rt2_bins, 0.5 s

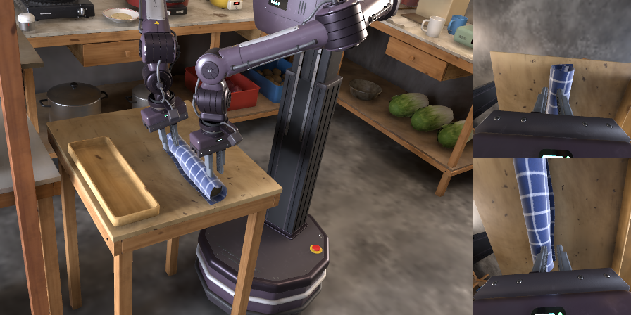R 481 -89 55, -22 8 -97, 91 -34 -23, 18. L 496 83 62, -13 5 -99, 93 -34 -14, 18. Camera 1340 706 774, -70 -47 -54, -61 78 12

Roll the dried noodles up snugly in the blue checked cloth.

0 111 135 141 122 115 128 213 128 128 129 128 128 128 213
